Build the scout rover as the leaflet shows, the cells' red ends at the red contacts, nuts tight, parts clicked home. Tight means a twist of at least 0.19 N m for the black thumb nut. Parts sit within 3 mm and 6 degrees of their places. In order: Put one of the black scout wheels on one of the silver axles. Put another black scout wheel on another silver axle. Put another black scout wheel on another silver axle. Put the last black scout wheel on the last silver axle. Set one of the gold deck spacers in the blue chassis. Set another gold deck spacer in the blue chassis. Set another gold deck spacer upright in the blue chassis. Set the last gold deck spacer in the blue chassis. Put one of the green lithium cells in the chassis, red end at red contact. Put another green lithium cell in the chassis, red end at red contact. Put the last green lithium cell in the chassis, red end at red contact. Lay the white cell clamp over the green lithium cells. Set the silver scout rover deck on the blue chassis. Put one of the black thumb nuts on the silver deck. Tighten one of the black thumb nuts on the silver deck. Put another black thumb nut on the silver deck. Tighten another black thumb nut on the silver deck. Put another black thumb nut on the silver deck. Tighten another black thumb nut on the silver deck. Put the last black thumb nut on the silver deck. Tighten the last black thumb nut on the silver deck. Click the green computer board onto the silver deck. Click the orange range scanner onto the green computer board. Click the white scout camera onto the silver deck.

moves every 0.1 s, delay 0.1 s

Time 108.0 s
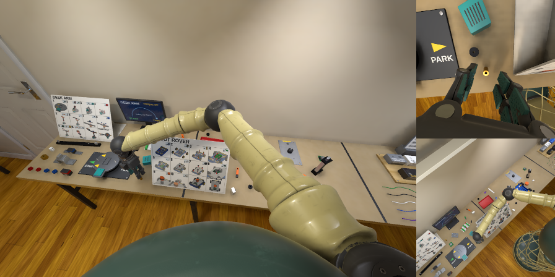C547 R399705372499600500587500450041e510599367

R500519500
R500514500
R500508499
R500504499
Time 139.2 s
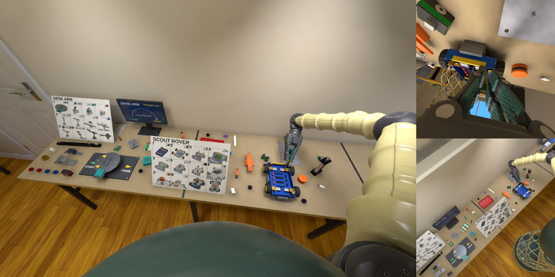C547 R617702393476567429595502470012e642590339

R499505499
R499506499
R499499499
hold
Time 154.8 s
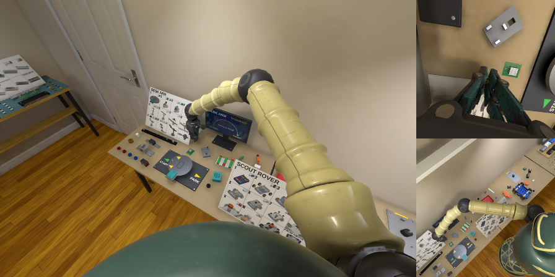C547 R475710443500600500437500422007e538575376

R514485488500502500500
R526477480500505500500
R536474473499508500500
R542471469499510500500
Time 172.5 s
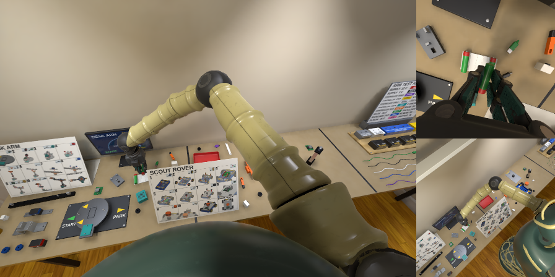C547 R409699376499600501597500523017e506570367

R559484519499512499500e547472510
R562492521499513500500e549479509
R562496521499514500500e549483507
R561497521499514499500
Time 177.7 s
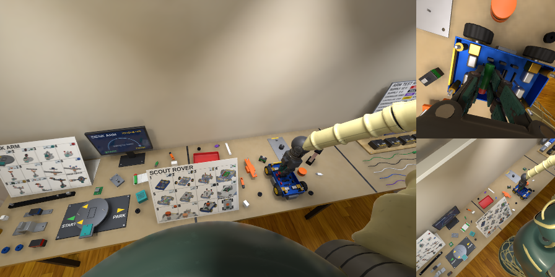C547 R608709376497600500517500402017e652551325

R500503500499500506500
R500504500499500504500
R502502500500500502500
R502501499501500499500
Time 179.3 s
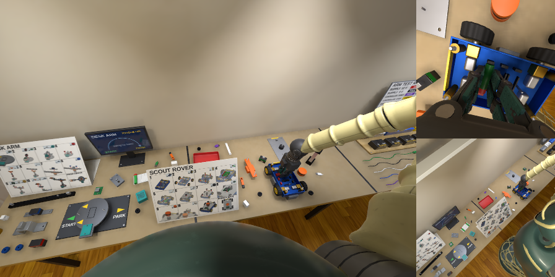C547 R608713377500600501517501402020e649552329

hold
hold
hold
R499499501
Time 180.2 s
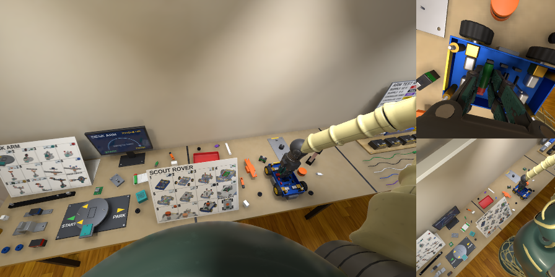C547 R608713376500600501517501401021e649552329

R491464502500498500500
R480464505500495500523
R467474517499493499500
R455486529499491499500
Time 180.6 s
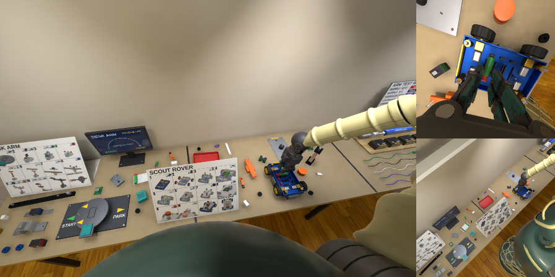C547 R604700378500600501520501402026e650544325

R449495536499490500500
R448498536500489500500
R446497535501488500500
R442497533501487501500
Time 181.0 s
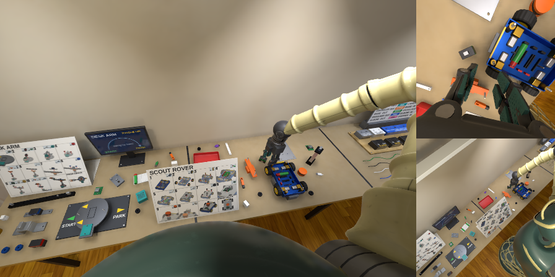C547 R583696391501600500535500406044e635543340

R437499526500486501500
R435500518500486500500
R436500509501486500500
R436499501501485501500e456500523
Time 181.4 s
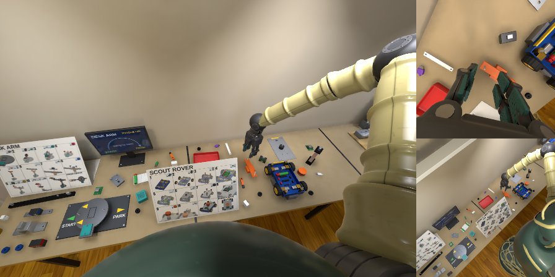C547 R557696403501600500553500415044e616545355

R435499494500484501500
R435500489500485500500
R435500486500485500500
R436498485500484501500
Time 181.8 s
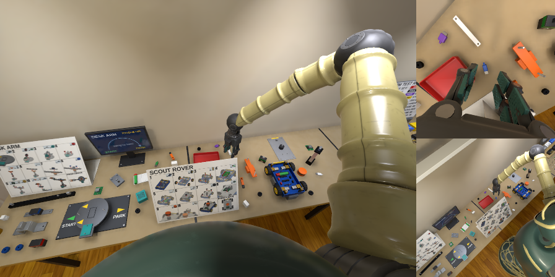C547 R528696401501600500571500430044e595546365

R437498484500484501500
R438498485500484501500e453502511
R437499486500484501500
R437500485500484500500
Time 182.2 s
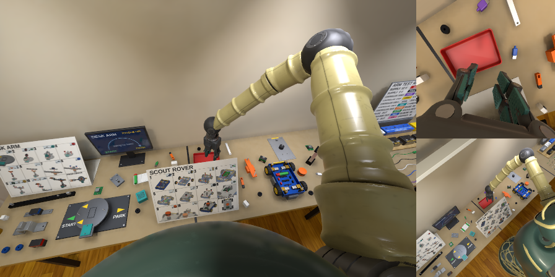C547 R500695395500600500586500449044e575546370

R436500485500484500500
R436500486500484501500
R436501487500485501500
R436501487501485500500e450511501
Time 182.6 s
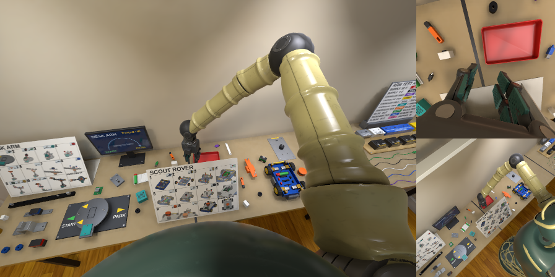C547 R473695389500600500596500472044e554551374

R435500487501485500500e450512499
R435499487500486501500e452514497
R436500487500486501500e453516495
R437499487500486500500e453517493
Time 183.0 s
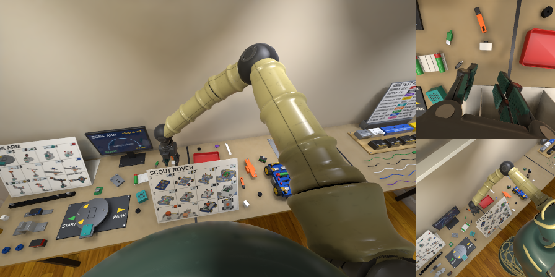C547 R444696383500600500600500494044e533557373

R437499485500487500500e454517491
R437500484501488501500e452516488
R436503485501489501500e452521486
R438508487500489501500e452527484
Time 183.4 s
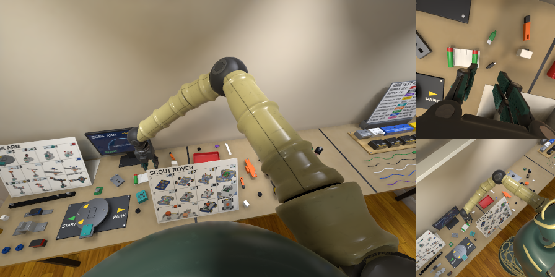C547 R416695376500600500599500514044e511565369

R448520492500491501500
R461531496501492501500
R476531498501495501500
R489525499501497501500
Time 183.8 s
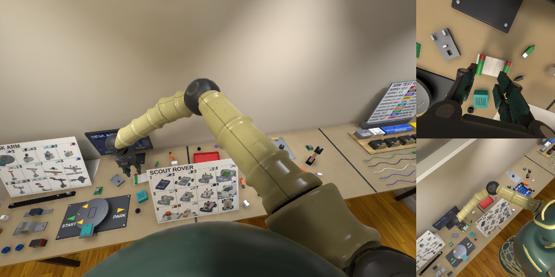C547 R394703372500600499596500528044e493579362

R498514500
hold
R501500501
hold
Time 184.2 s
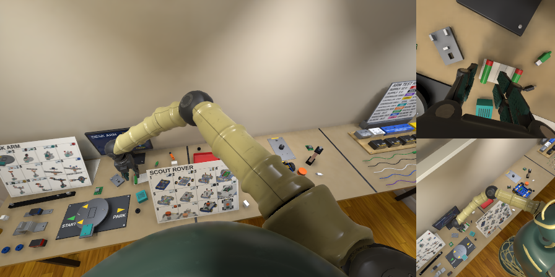C547 R390710372500600500595500531044e490586360

hold
hold
R501500501
hold
hold
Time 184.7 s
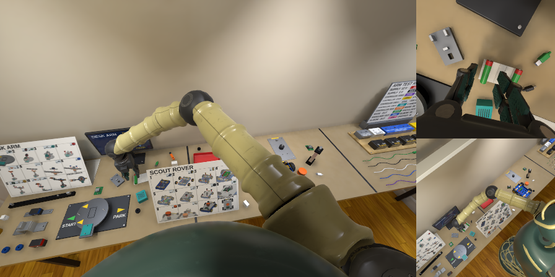C547 R391710372500600500595500531044e490585360

hold
R500508501500500500483
R500517502
R500522501500501500500
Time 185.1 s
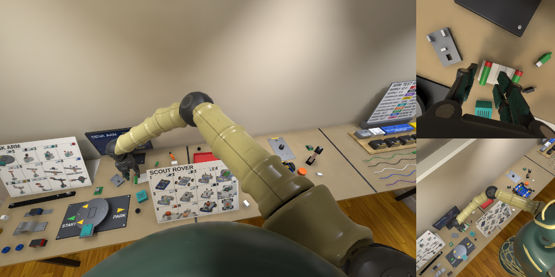C547 R391713373500600500595500531044e490587360

R499520501
R500514500500500500500
R501508499
hold
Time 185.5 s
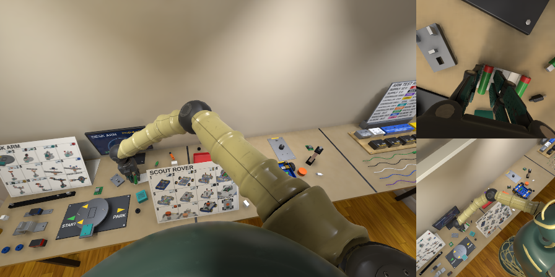C547 R391720373500600500595500530027e489594359

R500502499
hold
hold
R500499500500500500473
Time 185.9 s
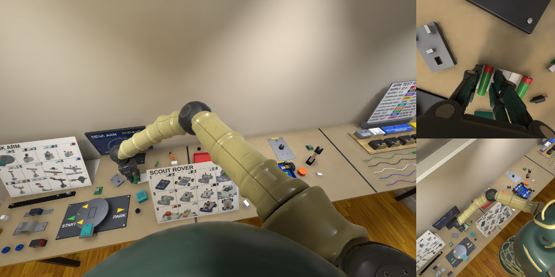C547 R391721373500600500595500530027e488595358

R500500500
hold
hold
hold
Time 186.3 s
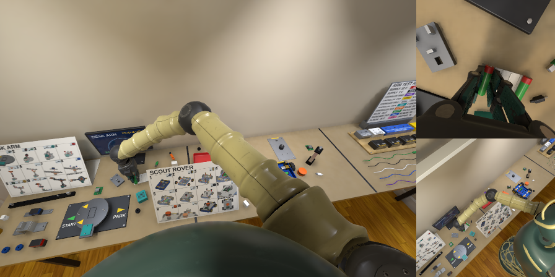C547 R391721373500600500595500530017e488595358

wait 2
R500496499
R500490499
R500482500e500485503
R500479501e500483503
R500485500
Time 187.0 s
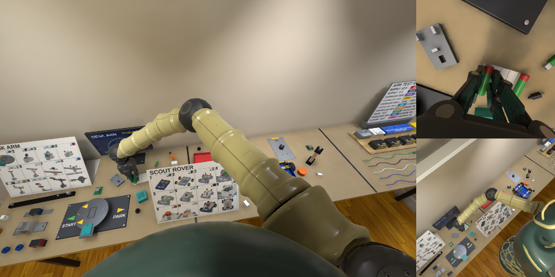C547 R391717373500600500595500530017e489591359

hold
hold
hold
R504489500500504500500
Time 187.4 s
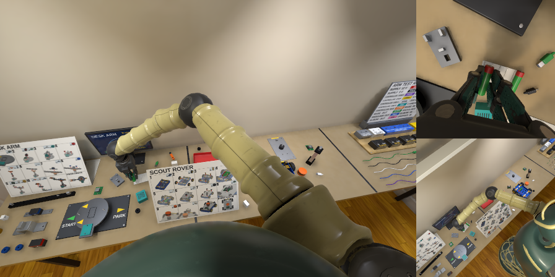C547 R391713373500600500595500530017e489588360

R510476500500508500500
R521467502500514500500
R532466504500520500500
R545473509499526500500e533459514
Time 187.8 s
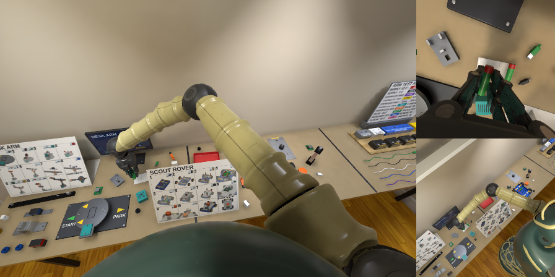C547 R395705373499600501598500518017e494579363

R556483512499530500500e540463514
R562491515499532499500e543470513
R564496516499534499500e543475511
R565499515499536499500e542477509
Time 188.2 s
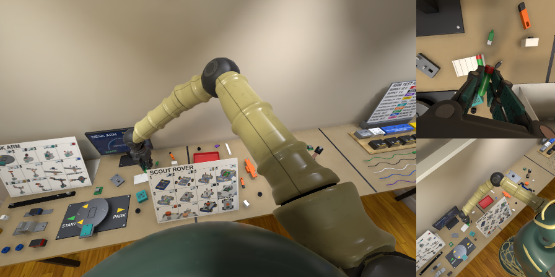C547 R418696378499600501597501475017e510562369

R564500513499537500500e539476506
R562501513500537500500
R560502514500538499500
R558502514499538499500
